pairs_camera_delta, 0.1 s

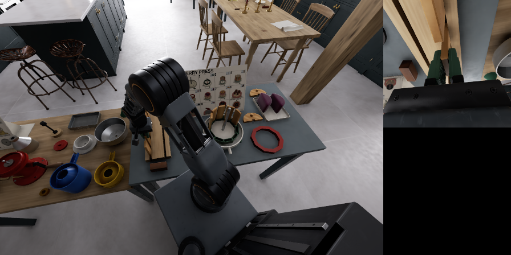R -242 36 747, 0 57 82, -98 15 -11, 9. Base. Camera 1522, 0 -57 -82

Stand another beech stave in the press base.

position x=+0 y=-3 z=-4 grip=-9
